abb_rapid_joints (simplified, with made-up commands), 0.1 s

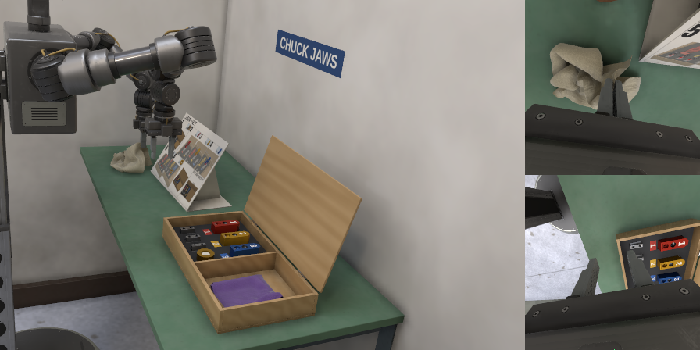R joints 111 22 -115 131 -65 4 -75, 399 -160 283, 0 0 -100, 100 1 0, 45. L joints 87 53 -120 90 -57 -3 -55, 492 449 109, 1 1 -100, -4 -100 -1, 2. Torso joints 923. Base. Camera -77 -1770 880, 44 83 -35, 90 -43 12
T_ROB_R: MoveAbsJ [110.9,21.5,-115.0,130.6,-64.9,4.1,-75.2], v10, fine, tool0;
T_ROB_R: g_MoveTo 45.2;
T_ROB_L: MoveAbsJ [87.2,52.9,-120.2,90.1,-57.4,-2.5,-55.3], v10, fine, tool0;
T_ROB_L: g_MoveTo 2.3;
Set_torso [923.1];
Set_base [0.0,0.0,0.0];

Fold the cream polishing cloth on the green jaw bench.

T_ROB_R: MoveAbsJ [110.6,21.5,-115.1,130.5,-64.9,3.8,-75.2], v20, fine, tool0;
T_ROB_L: MoveAbsJ [90.1,54.8,-121.2,95.1,-59.0,-3.2,-52.9], v200, fine, tool0;
T_ROB_L: g_MoveTo 2.7;
Set_torso [924.8];
